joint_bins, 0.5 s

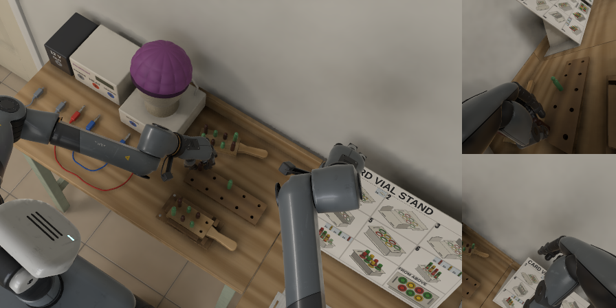R joints 7 126 17 118 110 -61 39, 520 -312 467, 0 0 -100, 100 0 0, 96, tips 17 -13 122, 29 106 123, 6 107 125, -18 107 121. L joints 51 46 -78 104 33 -40 46, 557 -5 48, 4 -6 -100, -74 66 -7, 13, tips 16 -32 123, 25 -62 125, 6 -62 124, -13 -40 66. Torso joints 706. Camera 34 -280 1439, 39 14 -91, 53 -85 9

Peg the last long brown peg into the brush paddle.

128 128 128 128 128 128 128 255 128 128 128 128 128 128 128 128 128 128 128 128 128 128 128 128 128 128 128 3 128 124 129 127 135 127 128 132 128 128 128 128 128
